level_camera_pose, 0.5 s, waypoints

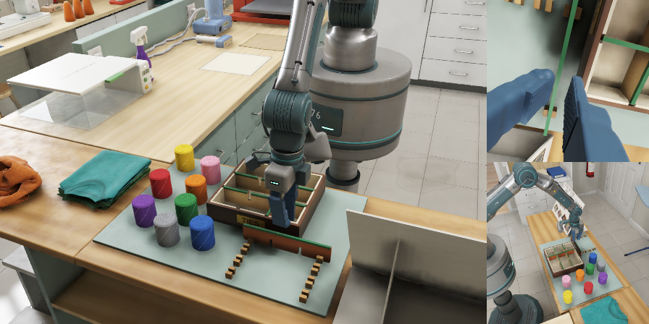R 69 606 739, 0 100 1, 46 -1 89, 16. Base. Camera 703, -2 53 85, 100 4 0
R517652435500600501546499589016 B500500500

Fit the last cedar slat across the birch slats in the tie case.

R517652433500600500541500591016 B501499500
